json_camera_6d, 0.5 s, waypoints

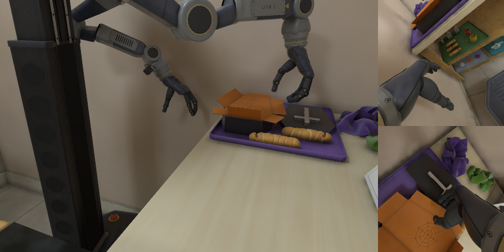R 284 -101 800, -47 77 42, 86 52 1, 38, tips 16 20 124, 21 73 125, 4 74 125, -12 73 122, -27 75 110. L -40 -58 1044, -2 93 38, -96 -12 24, 96, tips 15 12 123, 21 -106 124, 4 -106 125, -13 -107 122, -28 -104 102. Base. Camera 1102, 2 -93 -38
{"right": {"position": [0.284, -0.101, 0.800], "rotation": [0.212, -0.367, 0.906, 0.857, 0.515, 0.008], "gripper": 0.038, "thumb": [0.016, 0.020, 0.124], "index": [0.021, 0.073, 0.125], "middle": [0.004, 0.074, 0.125], "ring": [-0.012, 0.073, 0.122], "little": [-0.027, 0.075, 0.110]}, "left": {"position": [-0.040, -0.058, 1.044], "rotation": [-0.265, 0.359, -0.895, -0.964, -0.118, 0.238], "gripper": 0.096, "thumb": [0.015, 0.012, 0.123], "index": [0.021, -0.106, 0.124], "middle": [0.004, -0.106, 0.125], "ring": [-0.013, -0.107, 0.122], "little": [-0.028, -0.104, 0.102]}, "base": [0.000, 0.000, 0.000]}

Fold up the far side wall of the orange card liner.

{"right": {"position": [0.290, -0.082, 0.810], "rotation": [0.238, -0.364, 0.900, 0.838, 0.546, -0.001], "gripper": 0.038, "thumb": [0.015, 0.020, 0.124], "index": [0.021, 0.073, 0.125], "middle": [0.004, 0.074, 0.125], "ring": [-0.012, 0.073, 0.122], "little": [-0.027, 0.076, 0.110]}, "left": {"position": [-0.040, -0.058, 1.044], "rotation": [-0.256, 0.357, -0.898, -0.966, -0.107, 0.233], "gripper": 0.096, "thumb": [0.015, 0.012, 0.123], "index": [0.021, -0.106, 0.124], "middle": [0.004, -0.106, 0.125], "ring": [-0.013, -0.107, 0.122], "little": [-0.028, -0.104, 0.102]}, "base": [0.000, 0.000, 0.000]}
